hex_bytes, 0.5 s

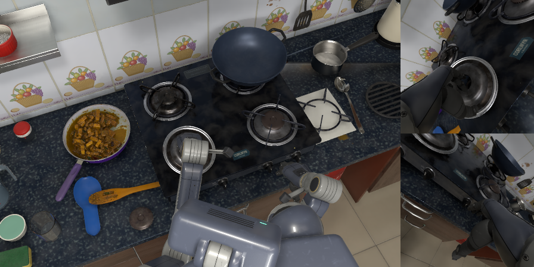R 256 1240 566, 0 100 0, -37 0 93, 96, tips 15 -12 123, 21 106 124, 4 106 125, -13 107 122, -28 104 102. L -55 1194 653, -14 99 -7, 3 -7 -100, 58, tips 15 -11 124, 14 -101 125, 4 -67 128, -10 -40 66, -21 -39 59. Base. Camera 1351, -2 85 53, 100 2 0

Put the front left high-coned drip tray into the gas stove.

8008008008008008000008008008008008008008008008008008008008008008008077FE8AB8008008006878008008008C3848829800800800800800800800800800800800800
